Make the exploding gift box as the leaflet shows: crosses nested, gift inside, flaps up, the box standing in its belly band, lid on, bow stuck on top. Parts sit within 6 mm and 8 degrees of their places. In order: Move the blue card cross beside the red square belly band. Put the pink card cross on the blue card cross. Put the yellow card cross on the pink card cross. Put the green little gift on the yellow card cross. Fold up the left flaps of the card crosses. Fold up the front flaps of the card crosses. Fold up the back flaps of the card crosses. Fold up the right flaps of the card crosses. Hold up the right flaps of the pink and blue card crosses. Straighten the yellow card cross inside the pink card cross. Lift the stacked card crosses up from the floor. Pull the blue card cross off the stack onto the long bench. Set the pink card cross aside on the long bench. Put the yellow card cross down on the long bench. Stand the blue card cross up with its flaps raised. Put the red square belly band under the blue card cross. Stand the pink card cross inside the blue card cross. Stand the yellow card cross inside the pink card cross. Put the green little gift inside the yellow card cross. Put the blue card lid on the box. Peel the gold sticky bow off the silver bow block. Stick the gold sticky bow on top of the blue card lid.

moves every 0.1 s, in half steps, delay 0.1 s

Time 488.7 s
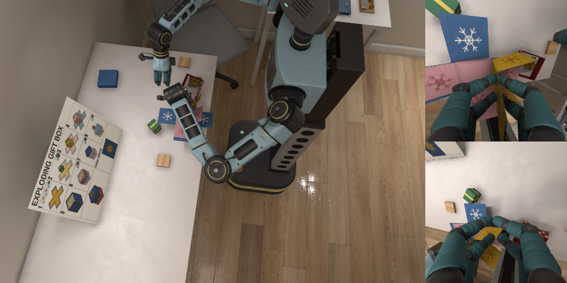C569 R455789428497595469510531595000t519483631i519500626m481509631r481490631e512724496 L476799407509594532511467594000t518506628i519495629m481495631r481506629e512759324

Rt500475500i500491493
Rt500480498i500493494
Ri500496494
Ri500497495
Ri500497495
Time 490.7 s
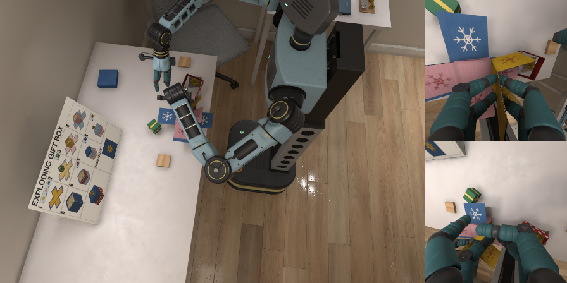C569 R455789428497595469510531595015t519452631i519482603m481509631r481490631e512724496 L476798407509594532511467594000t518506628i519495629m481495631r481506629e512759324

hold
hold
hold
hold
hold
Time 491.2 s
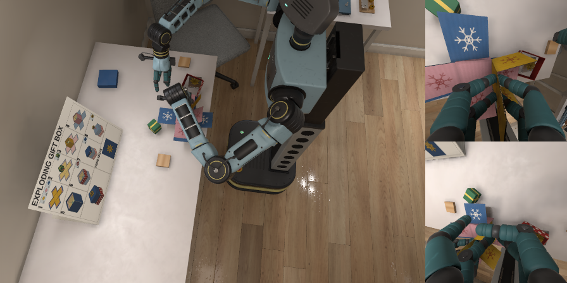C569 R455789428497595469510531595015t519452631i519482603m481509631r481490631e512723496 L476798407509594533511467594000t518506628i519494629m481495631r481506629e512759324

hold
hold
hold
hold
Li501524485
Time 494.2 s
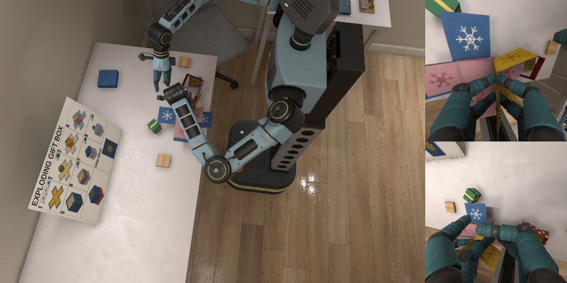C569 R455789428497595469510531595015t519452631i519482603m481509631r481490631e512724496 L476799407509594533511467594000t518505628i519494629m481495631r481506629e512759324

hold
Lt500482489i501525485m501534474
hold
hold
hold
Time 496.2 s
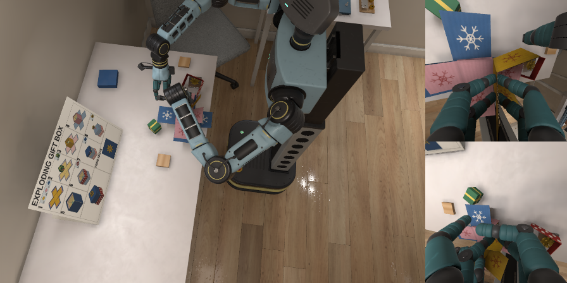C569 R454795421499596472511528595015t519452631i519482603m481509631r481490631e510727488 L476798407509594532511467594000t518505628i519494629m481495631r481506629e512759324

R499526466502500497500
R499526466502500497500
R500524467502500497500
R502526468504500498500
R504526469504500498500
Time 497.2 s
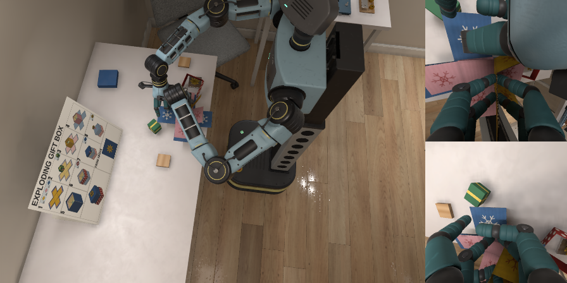C569 R455807408504597475512524596015t519451631i519482603m481509631r481490631e509734471 L476799407509594533511467594000t518505628i519494629m481495631r481505629e512759324

R522522485 Lt500482490i501525484m501535472r501464467
R518518490
R514512493
R510506495
hold
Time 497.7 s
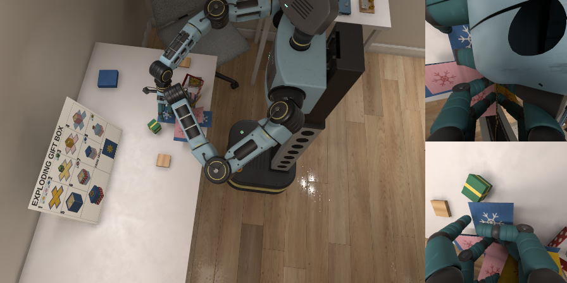C569 R459811405504597475512524596015t519451631i519482603m481509631r481490631e510736470 L476799407509594533511467594000t518505628i519494629m481495631r481505629e512759324

hold
R502500501
hold
hold
Rm500502501
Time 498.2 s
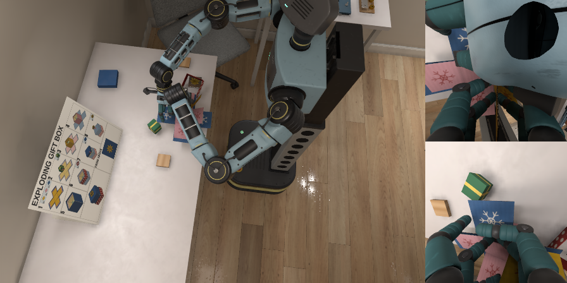C569 R459811405504597475512524596015t519451631i519482603m481509631r481490631e510736470 L476799407509594533511467594000t518505628i519494629m481495631r481505629e512759324

hold
Rm500501500 Li501525484m501536472r501464468
Rm500502501
hold
hold
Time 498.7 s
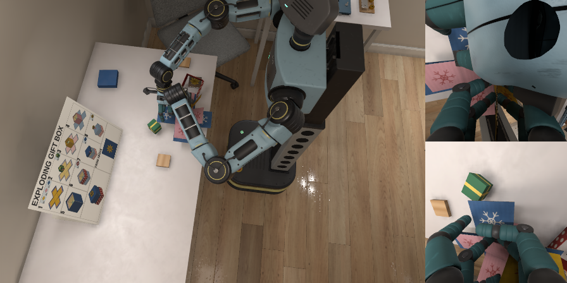C569 R459811405504597475512524596015t519451631i519482603m481509631r481490631e510737470 L476799407509594533511467594000t518505628i519494629m481495631r481505629e512759324

Rm500501500
hold
hold
hold
hold
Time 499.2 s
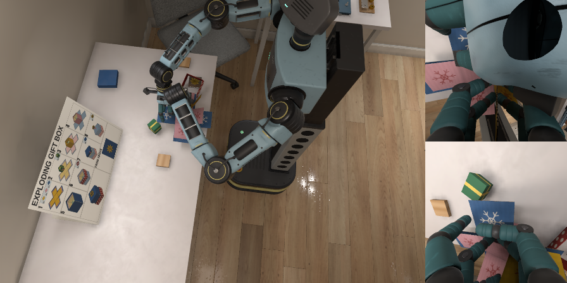C569 R459811405504597475512524596015t519451631i519482603m481509631r481490631e510737470 L476799407509594533511467594000t518505628i519495629m481495631r481505629e512759324

hold
hold
Li501526484m501536471r501465469
R503500502
R503504502m500502501
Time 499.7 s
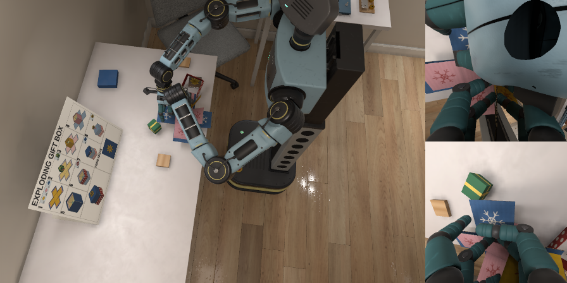C569 R459811405504597475512524596015t519451631i519482603m481509631r481490631e510736470 L476799407509594533511467594000t518505628i519495629m481495631r481505629e512759324

R503508502
R503512502
R502512501m500504502
Rm500508504
Rm500510504
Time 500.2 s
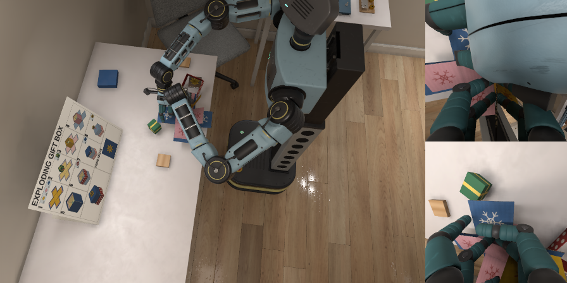C569 R459812405504597475513524596015t519451631i519482603m481505629r481490631e510737470 L476799407509594532511467594000t518505628i519494629m481495631r481505629e512759324

R502508501m500513505 L502498501500500500500
Rm500516505
R502510501m500518505
Rm500518505
hold
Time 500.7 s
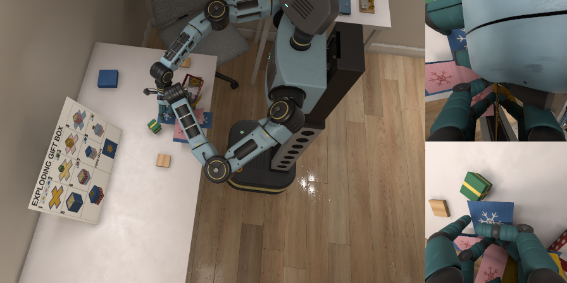C569 R459812405504597475513524596015t519451631i519482603m481507630r481490631e510737469 L476799407509594532511467594000t518506628i519495630m481495631r481505629e511759325

R502510501 Li501526483m501536471r501465470
Rm500514504
R503508502m500510504
R503510502m500506503 L502496501
Rm500502503
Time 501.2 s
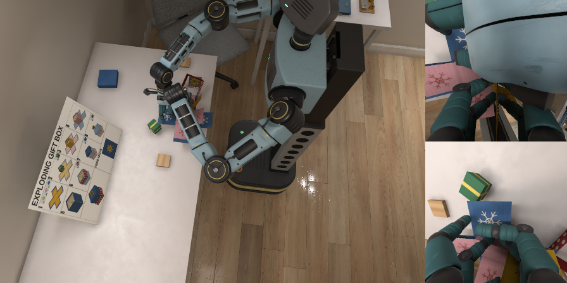C569 R459813405504597475513524596015t519451631i519482603m481512631r481490631e510738469 L476799407510594532511467594000t518506629i519494630m481495631r481506629e511759325

Rm500501503
R502508501m500501503 Li501527482m501536471r501464470
Rm500503503
R502508501m500509504
R503510499m500513503
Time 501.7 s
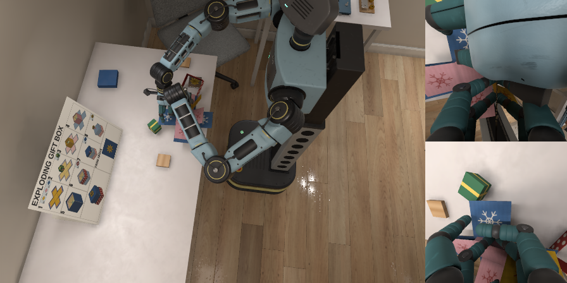C569 R459813405504597475512524596015t519451631i519482603m481505631r481490631e510738469 L476799407510594532511467594000t518505629i519494630m481496630r481506629e511759325

Rm500511502
Rm500511502
Rm500512502
Rm500514504
Rm500517505
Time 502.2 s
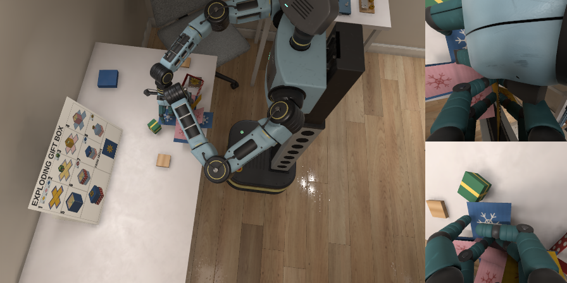C569 R459814405504597475512524596015t519451631i519482603m481506628r481490631e510738469 L476799407510594532511467594000t518506629i519494630m481496630r481506629e511759325

Rm500514505
Rm500512504
Rm500508504
Rm500505504
R502508501m500501503
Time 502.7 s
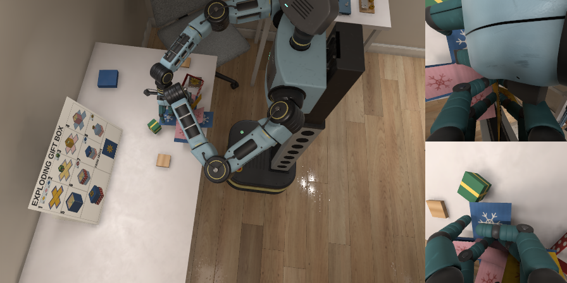C569 R459814405504597475513524596015t519451631i519482603m481510630r481490631e510738469 L476799407510594532511467594000t518506629i519494630m481496630r481506629e511759325

Rm500500503 Lt500481488i501527482m501535472r501464470
Rm500502503
R502508501m500506504
Rm500513505
R503508502m500516505
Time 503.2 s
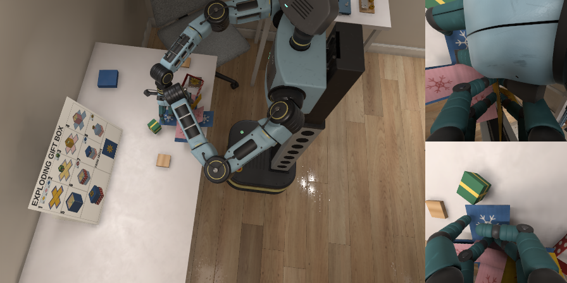C569 R459814405504597475512524596015t519451631i519482603m481504630r481489632e510739469 L476799407510594532510467594000t519506629i519494630m481496630r481506629e511759325

Rm500514503
R502510501
Rm500513502
R502510501m500515504
Rm500514504 Li501527481m501534473r501464470
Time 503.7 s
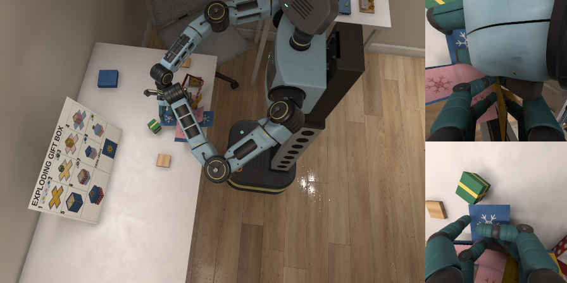C569 R459815405504597475513524596015t519451631i519482603m481509630r481490632e510739469 L476799407510594532511467594000t519506629i519494630m481496630r481507629e511759325

hold
R503508502m500510504
Rm500506504
R503508499m500502503
R503508499m500500503
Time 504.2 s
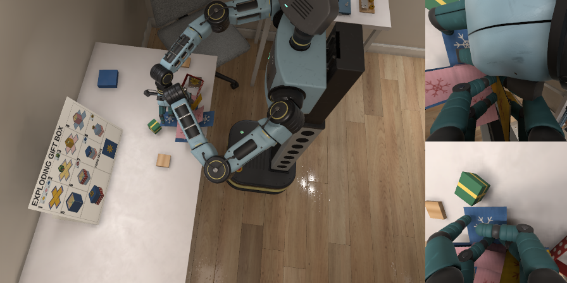C569 R459815405504597475513524596015t519451631i519482603m481511631r481490632e510739469 L476799407510594532510467594000t519505629i519494630m481496630r481507629e511759325

R503508499m500500502
Rm500502502 Li501528480m501533474r501464469
R504506501m500505501
R504508501m500510501
R503508502m500509500 Li501528481m501533475r501463469
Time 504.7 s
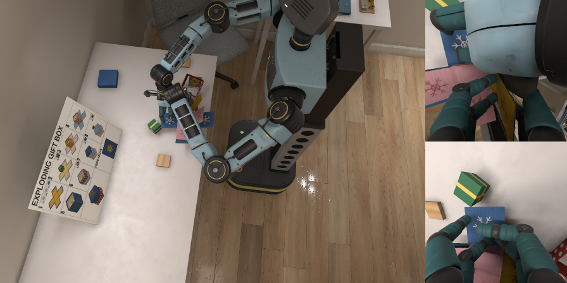C569 R459816405504597475513524596015t519451631i519482603m481505630r481490632e510740468 L476799407510594532510467594000t519505629i519494630m481497629r481507630e511759325

R502508501m500510501
R502508501m500513503
Rm500514505 Li501528481m501532476r501463469
R503506499m500509504
R504508501m500503503
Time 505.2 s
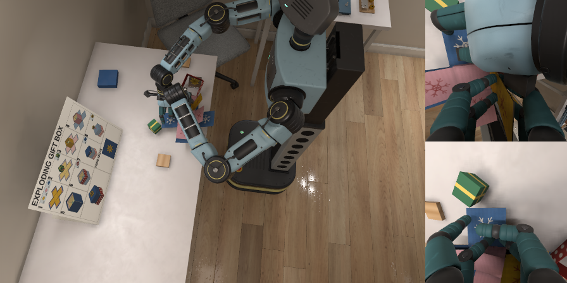C569 R459817405504597475513524596015t519451631i519482603m481512630r481490631e511740468 L476799407510594532511467594000t519505629i519494629m481497629r481507630e511759325

R504508501m500498502
Rm500494501
Rm500495501
R503506499m500498502
Rm500504503 Li501529480m501532477r501463469
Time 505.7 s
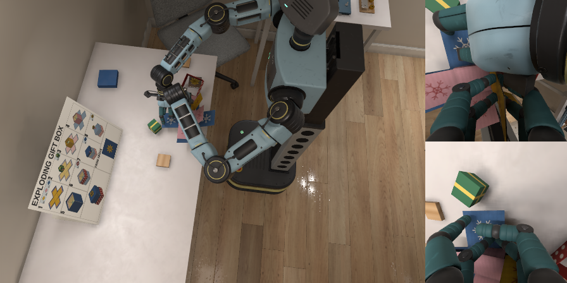C569 R459817405504597475513524596015t519451631i519482603m481504630r481490631e511741468 L476799407510594532510467594000t519505629i519494630m481497629r481507630e511759325

Rm500512505
Rm500515504r500503499
Rm500513503r500502499
Rm500512502r500502500 Lt499481487i501528480m501531477r501463468
Rm500512502 Li501529480m501531478r501463469
